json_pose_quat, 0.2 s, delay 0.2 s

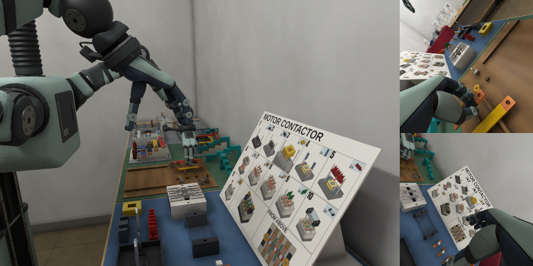R 369 -295 304, -1 0 -100, 95 30 -1, 81, tips 13 -10 103, 18 89 104, 3 90 105, -11 90 102. L 477 197 49, 1 -4 -100, -4 100 -4, 11, tips 13 -27 105, 20 -51 105, 6 -51 105, -8 -34 52. Base. Camera 367 -780 394, 16 96 -23, 98 -17 -4
{"right": {"position": [0.369, -0.295, 0.304], "rotation": [0.003, -0.592, -0.806, 0.001], "gripper": 0.081, "thumb": [0.013, -0.010, 0.103], "index": [0.018, 0.089, 0.104], "middle": [0.003, 0.090, 0.105], "ring": [-0.011, 0.090, 0.102]}, "left": {"position": [0.477, 0.197, 0.049], "rotation": [0.003, -0.019, 1.000, -0.021], "gripper": 0.011, "thumb": [0.013, -0.027, 0.105], "index": [0.020, -0.051, 0.105], "middle": [0.006, -0.051, 0.105], "ring": [-0.008, -0.034, 0.052]}, "base": [0.000, 0.000, 0.000]}

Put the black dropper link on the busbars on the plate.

{"right": {"position": [0.368, -0.294, 0.304], "rotation": [0.002, -0.592, -0.806, 0.001]}, "left": {"position": [0.435, 0.276, 0.084], "rotation": [0.002, -0.019, 1.000, -0.022], "gripper": 0.000, "thumb": [0.014, -0.043, 0.100], "index": [0.019, -0.044, 0.103], "middle": [0.005, -0.043, 0.102], "ring": [-0.008, -0.034, 0.049]}}
